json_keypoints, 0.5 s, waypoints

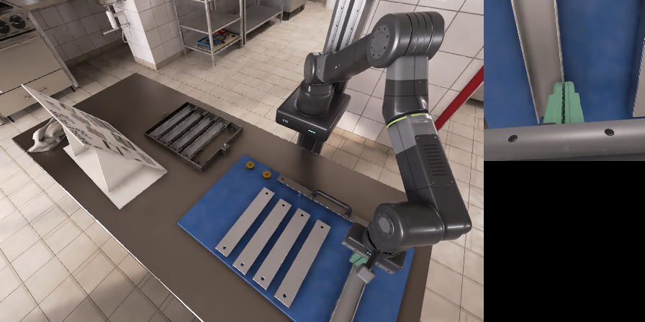R 633 364 906, 0 0 -100, -4 -100 0, 1. Base. Camera 923 223 1510, -51 -37 -78, -57 82 -2
{"arm": {"points": [632.8, 363.3, 1025.9, 633.4, 374.1, 905.9, 632.5, 353.0, 905.9]}, "base": [0.0, 0.0, 0.000]}

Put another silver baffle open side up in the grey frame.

{"arm": {"points": [634.2, 364.6, 1090.6, 634.9, 375.1, 970.6, 634.0, 355.0, 970.5]}, "base": [0.2, 0.1, 0.000]}
